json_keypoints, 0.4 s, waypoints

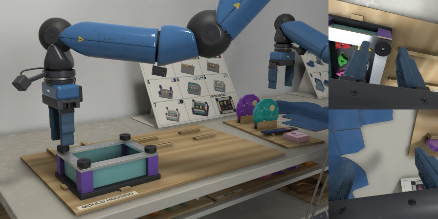R 486 -271 141, 0 0 -100, 0 100 0, 94. L 447 627 106, 0 0 -100, 100 -4 0, 43. Base. Camera -318 960 345, 76 -62 -21, -63 -77 1
{"right": {"points": [485.6, -271.4, 261.4, 485.5, -328.4, 141.4, 485.5, -214.4, 141.4]}, "left": {"points": [446.9, 626.9, 225.6, 478.7, 625.9, 105.7, 415.6, 628.3, 105.6]}, "base": [0.0, 0.0, 0.000]}

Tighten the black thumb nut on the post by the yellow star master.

{"right": {"points": [485.5, -271.6, 261.3, 485.5, -328.6, 141.3, 485.5, -214.6, 141.3]}, "left": {"points": [464.9, 575.5, 242.6, 520.0, 588.3, 122.5, 409.6, 562.0, 122.7]}, "base": [0.0, -0.1, 0.000]}
